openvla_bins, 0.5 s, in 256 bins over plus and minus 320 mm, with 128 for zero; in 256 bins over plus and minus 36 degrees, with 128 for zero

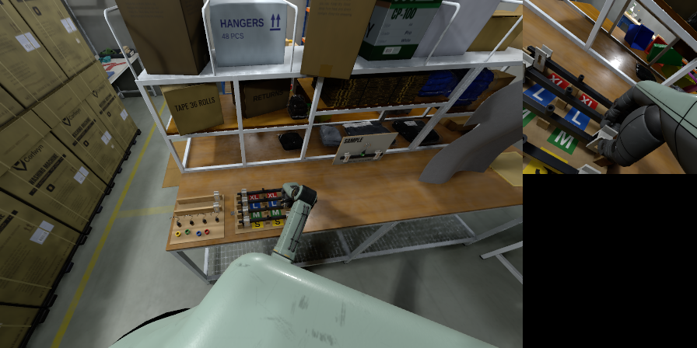R 133 142 940, -1 65 76, -11 -76 64, 17, tips 19 37 148, 31 72 150, 8 73 149, -13 51 67. Base. Head -69 49. Camera 911, 0 -66 -75

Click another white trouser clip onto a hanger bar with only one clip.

128 137 138 128 128 128 4 128 128 128 128 128 128 128 128 128 128 128 128 128 128 128 128 128
